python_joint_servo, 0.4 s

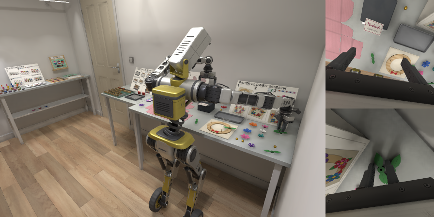R joints 72 54 -84 37 -90 77 -156, 493 -552 13, -1 0 -100, -65 -76 0, 26. L joints 112 10 -98 80 112 -90 72, 449 -6 252, 0 0 -100, 6 -100 0, 110. Torso joints 394. Base. Camera -829 -557 672, 72 57 -40, 61 -79 -4
right.servo_j([1.253, 0.939, -1.464, 0.649, -1.562, 1.338, -2.729])
right.gripper.move(0.026)
left.servo_j([1.950, 0.178, -1.713, 1.403, 1.952, -1.566, 1.259])
left.gripper.move(0.110)
torso.move(0.394)
base.move(0.000, 0.000, 0.000)

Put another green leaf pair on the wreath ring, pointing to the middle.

right.servo_j([1.247, 0.972, -1.466, 0.717, -1.566, 1.333, -2.693])
